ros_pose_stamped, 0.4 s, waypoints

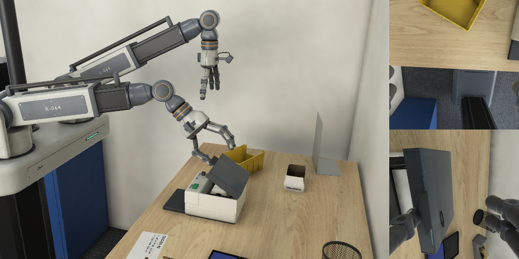R 687 -20 193, 71 0 -70, 70 0 71, 70, tips 0 -44 146, 12 43 147, -12 43 147. L 572 249 307, 0 0 -100, 0 -100 0, 126, tips 0 75 145, 12 -74 147, -12 -74 147. Camera 937 -991 632, -30 89 -34, 95 32 0
right_pose: {position: {x: 0.6869, y: -0.0203, z: 0.1928}, orientation: {x: 0.652, y: 0.653, z: 0.273, w: 0.271}}
right_gripper: {position: 0.0696}
right_thumb: {thumb_x: 0.0000, thumb_y: -0.0442, thumb_z: 0.1455}
right_index: {index_x: 0.0115, index_y: 0.0425, index_z: 0.1466}
right_middle: {middle_x: -0.0115, middle_y: 0.0425, middle_z: 0.1466}
left_pose: {position: {x: 0.5717, y: 0.2491, z: 0.3069}, orientation: {x: -1.000, y: 0.000, z: -0.002, w: 0.001}}
left_gripper: {position: 0.1261}
left_thumb: {thumb_x: 0.0000, thumb_y: 0.0752, thumb_z: 0.1454}
left_index: {index_x: 0.0115, index_y: -0.0741, index_z: 0.1465}
left_middle: {middle_x: -0.0115, middle_y: -0.0741, middle_z: 0.1465}

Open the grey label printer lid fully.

right_pose: {position: {x: 0.7068, y: -0.0198, z: 0.2164}, orientation: {x: 0.652, y: 0.653, z: 0.273, w: 0.271}}
right_gripper: {position: 0.0697}
right_thumb: {thumb_x: 0.0000, thumb_y: -0.0441, thumb_z: 0.1455}
right_index: {index_x: 0.0115, index_y: 0.0429, index_z: 0.1466}
right_middle: {middle_x: -0.0115, middle_y: 0.0429, middle_z: 0.1466}
left_pose: {position: {x: 0.5718, y: 0.2490, z: 0.3069}, orientation: {x: -1.000, y: 0.000, z: -0.002, w: 0.001}}
